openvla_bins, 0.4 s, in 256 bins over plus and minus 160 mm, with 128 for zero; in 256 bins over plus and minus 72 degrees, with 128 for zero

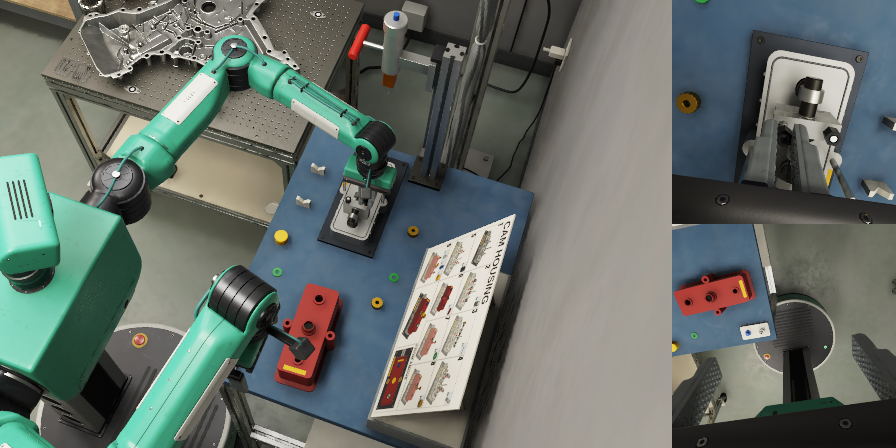R -125 200 1198, -1 48 88, -34 82 -45, 110. L 72 -55 1797, -5 57 82, -94 -31 16, 12. Base. Camera 1672, 1 -48 -88

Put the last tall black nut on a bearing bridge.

128 128 128 128 128 128 255 128 131 134 128 128 128 0 128 128 128
